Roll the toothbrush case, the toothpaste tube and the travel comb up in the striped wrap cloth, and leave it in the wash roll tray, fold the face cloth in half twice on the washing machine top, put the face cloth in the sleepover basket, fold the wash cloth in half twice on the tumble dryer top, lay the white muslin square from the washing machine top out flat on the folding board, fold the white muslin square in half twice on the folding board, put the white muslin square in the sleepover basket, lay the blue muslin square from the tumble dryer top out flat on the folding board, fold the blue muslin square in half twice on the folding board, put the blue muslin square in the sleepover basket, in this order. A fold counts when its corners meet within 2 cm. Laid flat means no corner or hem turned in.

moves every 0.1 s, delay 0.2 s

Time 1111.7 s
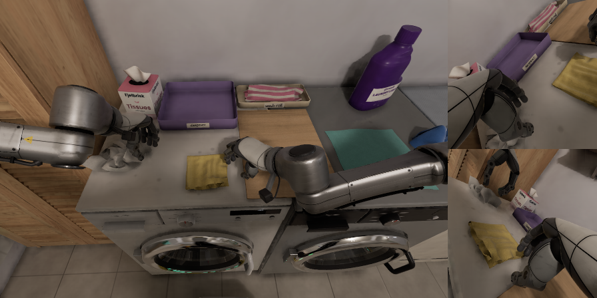C549 R510624341479594525437467570040t514523634i525579635m506578635r489579631e624569305 L446613349499600495470495405040t514477634i525421636m507421635r489421631e361534290 E500549

R500500499
hold
hold
R512494501498505499500e504486500 L513501496501497500500i500501500
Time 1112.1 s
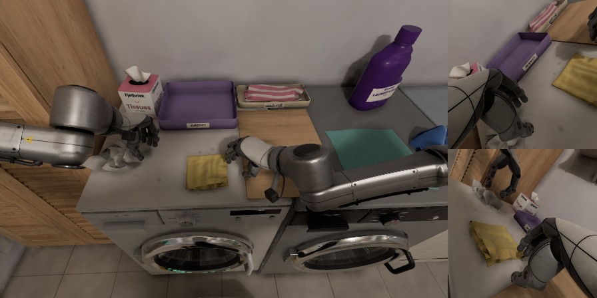C549 R510624341477594525436466568040t514523634i525579635m506578635r489579631e625569304 L446613349499600495470495405040t514477634i525421636m507421635r489421631e361534290 E500549

R523489503495509497500e508476498 L526503493502493500500t500499500m500501500r500501500
R529485504494511496500e511473495 L533504492502492500500
R529486503495511496500e510475494 L533504492502492500500
R528486503495512496500 L533504491502492500500
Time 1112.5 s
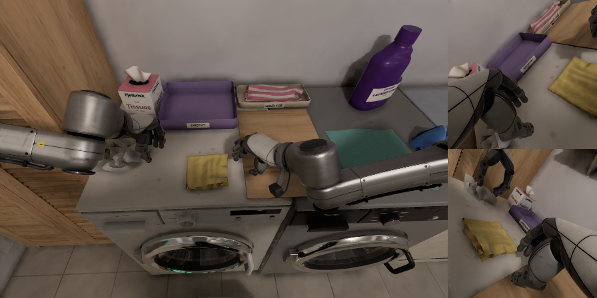C549 R517621342481596523441471575040t514523634i525579635m506578635r489579631e627564303 L453614347499600497476497403039t514477634i525422636m506422635r489421631e364537295 E500549

R527486504495511496500 L532504491502493499500
R529488505495510497500 L532505492502493499500
R530491506496509498500 L531506494501494500500i500501500r500501500e534515530
R531493506497509498500 L532508494501495501500e536513528
